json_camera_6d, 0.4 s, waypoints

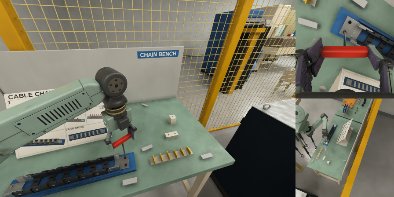R -102 163 424, 0 85 52, -75 34 -57, 79. Base. Head -20 31. Camera 502, 0 -85 -52
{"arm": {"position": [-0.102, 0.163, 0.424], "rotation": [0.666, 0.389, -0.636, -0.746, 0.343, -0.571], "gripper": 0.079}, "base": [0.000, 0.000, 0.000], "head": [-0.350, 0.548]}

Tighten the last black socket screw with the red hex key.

{"arm": {"position": [-0.100, 0.164, 0.426], "rotation": [-0.139, 0.518, -0.844, -0.990, -0.074, 0.118], "gripper": 0.070}, "base": [0.000, 0.000, 0.000], "head": [-0.350, 0.548]}
